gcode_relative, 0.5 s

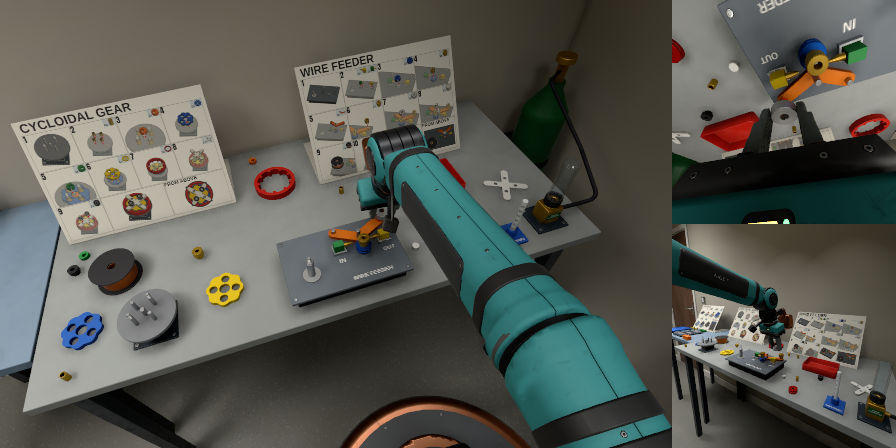R 539 4 118, 32 -2 -95, 4 100 -1, 33. Camera 16 186 734, 64 -10 -76, -22 -97 -6

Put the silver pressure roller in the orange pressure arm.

G91 G1 X-2.9 Y33.4 Z-21.3 A-0.1 B-0.1 C4.2 S23.0
